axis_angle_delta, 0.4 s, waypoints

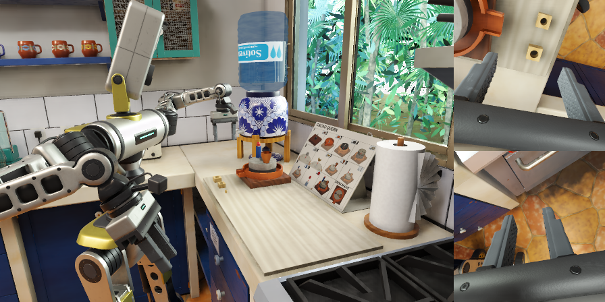R 358 -352 196, 49 12 -87, 25 -97 0, 31. L 208 457 232, 0 0 -100, -82 -58 0, 70. Base. Camera 622 -776 531, -30 92 -27, 95 30 -4

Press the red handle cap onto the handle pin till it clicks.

done
